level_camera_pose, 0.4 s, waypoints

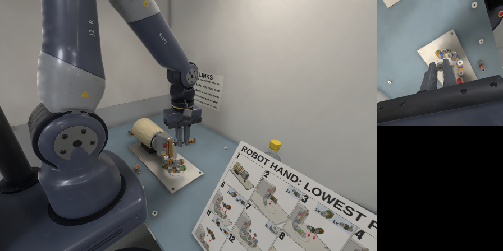R -11 314 488, 2 100 0, -89 1 -46, 14. Base. Camera 500, 1 46 89, 100 -3 0
R497579372502600500411501454014 B500500500

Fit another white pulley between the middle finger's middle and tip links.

R491591373501600501411501454000
